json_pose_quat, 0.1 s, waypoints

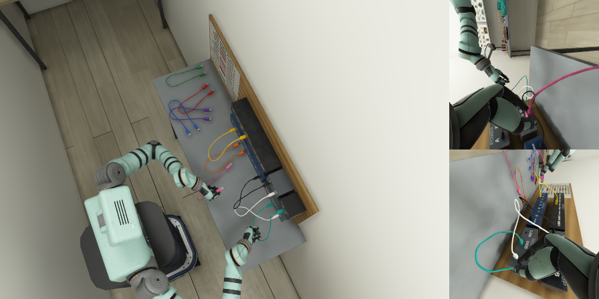R 531 -230 1027, 65 -28 -71, 39 92 0, 0, tips 13 32 104, 13 47 106, 6 36 62. L 450 30 1026, 72 5 -69, -6 100 0, 4, tips 15 -27 105, 15 -49 106, 6 -38 53. Base. Camera 292 -306 2576, 17 31 -94, 90 -43 2
{"right": {"position": [0.531, -0.230, 1.027], "rotation": [0.376, 0.185, 0.905, -0.078], "gripper": 0.000, "thumb": [0.013, 0.032, 0.104], "index": [0.013, 0.047, 0.106], "middle": [0.006, 0.036, 0.062]}, "left": {"position": [0.450, 0.030, 1.026], "rotation": [0.393, -0.029, 0.919, 0.012], "gripper": 0.004, "thumb": [0.015, -0.027, 0.105], "index": [0.015, -0.049, 0.106], "middle": [0.006, -0.038, 0.053]}, "base": [0.000, 0.000, 0.000]}

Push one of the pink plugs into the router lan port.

{"right": {"position": [0.531, -0.231, 1.026], "rotation": [0.375, 0.184, 0.905, -0.078], "thumb": [0.013, 0.033, 0.104], "index": [0.014, 0.047, 0.105]}, "left": {"position": [0.433, -0.016, 1.043], "rotation": [0.392, -0.024, 0.919, 0.010], "gripper": 0.000, "thumb": [0.015, -0.046, 0.098], "index": [0.016, -0.030, 0.098]}}
